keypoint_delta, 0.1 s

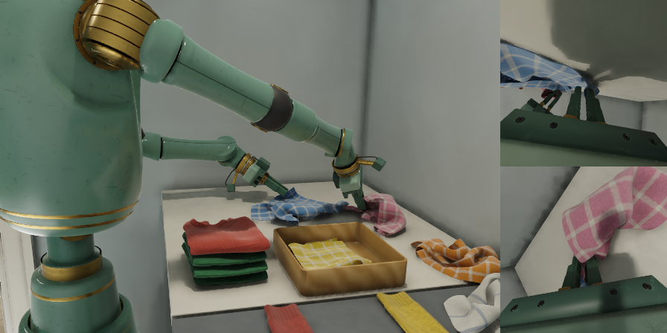R 304 385 1170, 41 85 32, -19 43 -88, 12. L 101 391 1299, 82 54 -17, 20 0 98, 11. Base. Camera 1222, 0 24 97, 100 -1 0

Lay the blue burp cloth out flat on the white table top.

R500499500500498505499502497 L500500500500499504498499495 B500500500
